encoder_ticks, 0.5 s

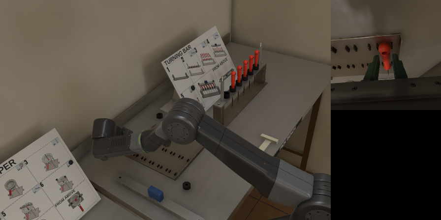R joints -56 69 44 -35 79 115, 591 464 28, 39 -44 -81, 74 67 0, 25. Torso joints 405. Base. Camera -460 473 962, 80 -11 -59, -20 -98 -9
1412,2837,2547,1646,2947,3353,25,405,0,0,2048

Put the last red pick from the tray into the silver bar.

1415,2841,2551,1644,2940,3355,11,405,0,0,2048
